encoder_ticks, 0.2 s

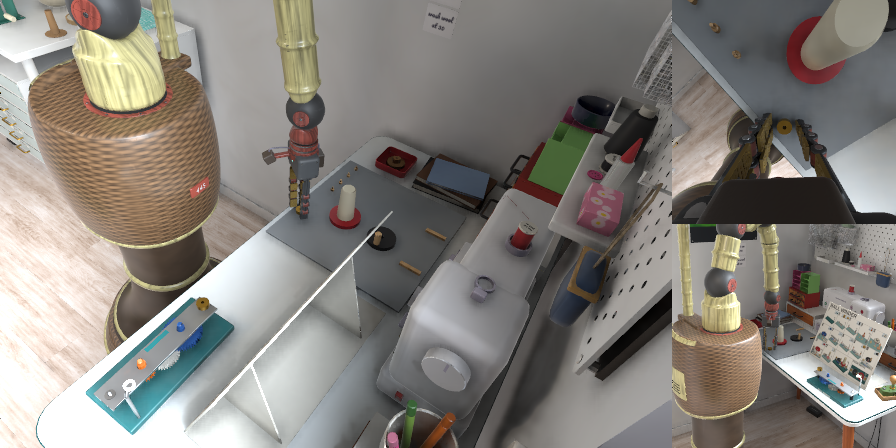R joints -20 18 52 101 1 9 -30, 403 137 784, -1 0 -100, 75 -66 -1, 38. Torso joints 287. Base. Camera 821 -559 1542, -29 64 -71, 87 49 8
1821,2253,2644,3200,2062,2145,1705,38,287,0,0,2048

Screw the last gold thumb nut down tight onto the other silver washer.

1822,2255,2645,3199,2063,2142,1703,38,287,0,0,2048
